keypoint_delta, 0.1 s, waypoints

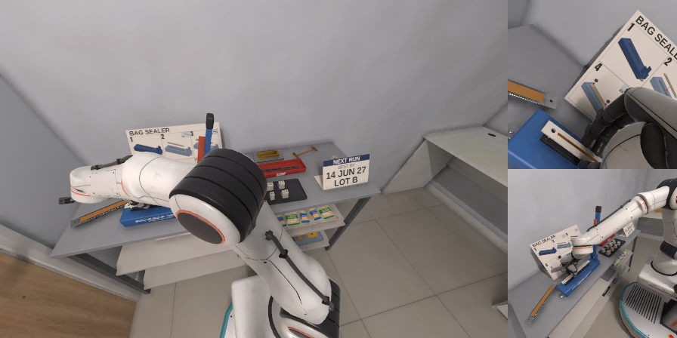R -440 581 411, 4 100 1, -22 0 97, 15, tips 21 49 176, 34 85 178, 9 85 178, -14 60 80, -31 59 72. Base. Camera 1473, 0 69 72, 100 0 0

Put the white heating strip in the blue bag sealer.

R501498500495501514502501485t501515495i499494497m499493497r500500500l501500500 B500500500
